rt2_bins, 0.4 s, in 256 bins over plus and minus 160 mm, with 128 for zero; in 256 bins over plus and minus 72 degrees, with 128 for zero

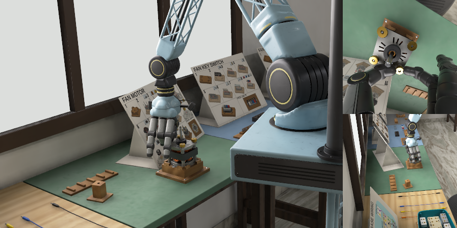R 567 -245 920, 0 0 -100, -9 100 0, 14, tips 0 -21 158, 30 101 174, 0 17 160, -30 101 174. Base. Camera -184 1257 1524, 42 -86 -29, -90 -42 -6

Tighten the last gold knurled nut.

0 128 128 127 128 128 128 224 128 123 130 128 128 128 128 137 132 128 128 128 128 128 128
